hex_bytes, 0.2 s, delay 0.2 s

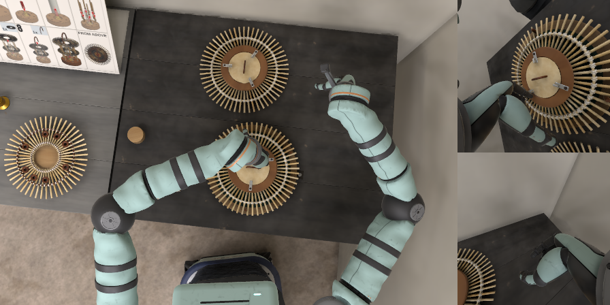R 241 1007 310, -48 84 27, 84 35 41, 19, tips 13 18 105, 13 61 105, 5 36 62. L 71 1060 162, 4 78 62, -62 -47 63, 55, tips 13 7 104, 12 -85 105, 5 -36 63. Base. Camera 1137, 0 99 13, 100 0 0

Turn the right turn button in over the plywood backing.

800800800800800800C3A80080080080080080080080080080B7EA7E8800800800536800800800800800800800800800800800800
